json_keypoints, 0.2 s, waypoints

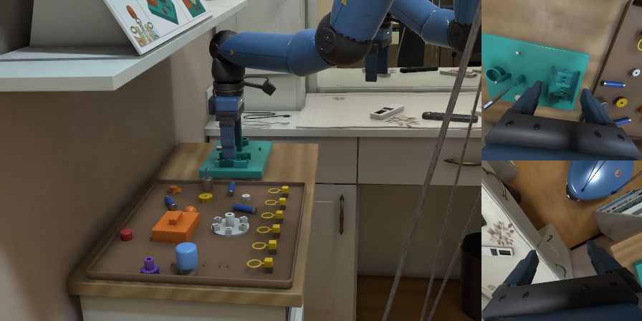R 334 -391 156, 0 0 -100, 0 100 0, 94. L 535 52 65, 0 0 -100, -34 94 0, 75. Base. Camera -92 1110 481, 47 -81 -34, -87 -48 -5
{"right": {"points": [334.1, -390.8, 276.5, 334.0, -447.7, 156.5, 334.0, -333.7, 156.5]}, "left": {"points": [535.0, 52.2, 184.8, 519.3, 96.9, 64.7, 551.2, 7.4, 64.9]}, "base": [0.0, 0.0, 0.000]}

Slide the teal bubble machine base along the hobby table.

{"right": {"points": [334.0, -390.8, 276.5, 334.0, -447.8, 156.5, 334.0, -333.8, 156.5]}, "left": {"points": [534.8, 54.2, 172.5, 519.1, 98.8, 52.4, 551.0, 9.3, 52.6]}, "base": [0.1, -0.1, 0.000]}
